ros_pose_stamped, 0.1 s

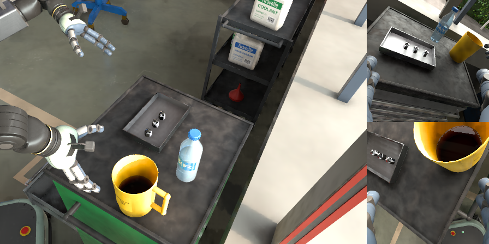R 619 -197 1127, 49 21 -84, -26 -89 -37, 126, tips 0 -75 146, 12 74 147, -12 74 147. L 663 201 1150, 51 -77 -37, -64 -63 43, 126, tips 0 75 145, 12 -74 147, -12 -74 147. Camera 654 -607 1720, 27 60 -75, 95 -29 10
right_pose: {position: {x: 0.6185, y: -0.1973, z: 1.1268}, orientation: {x: -0.944, y: 0.176, z: -0.232, w: 0.155}}
right_gripper: {position: 0.1261}
right_thumb: {thumb_x: 0.0000, thumb_y: -0.0749, thumb_z: 0.1456}
right_index: {index_x: 0.0115, index_y: 0.0736, index_z: 0.1468}
right_middle: {middle_x: -0.0115, middle_y: 0.0736, middle_z: 0.1468}
left_pose: {position: {x: 0.6625, y: 0.2009, z: 1.1500}, orientation: {x: 0.801, y: -0.206, z: 0.418, w: 0.376}}
left_gripper: {position: 0.1261}
left_thumb: {thumb_x: 0.0000, thumb_y: 0.0752, thumb_z: 0.1454}
left_index: {index_x: 0.0115, index_y: -0.0741, index_z: 0.1465}
left_middle: {middle_x: -0.0115, middle_y: -0.0741, middle_z: 0.1465}

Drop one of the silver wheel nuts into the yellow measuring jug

right_pose: {position: {x: 0.6186, y: -0.1972, z: 1.1595}, orientation: {x: -0.944, y: 0.176, z: -0.232, w: 0.155}}
left_pose: {position: {x: 0.6623, y: 0.2007, z: 1.1826}, orientation: {x: 0.801, y: -0.206, z: 0.418, w: 0.376}}
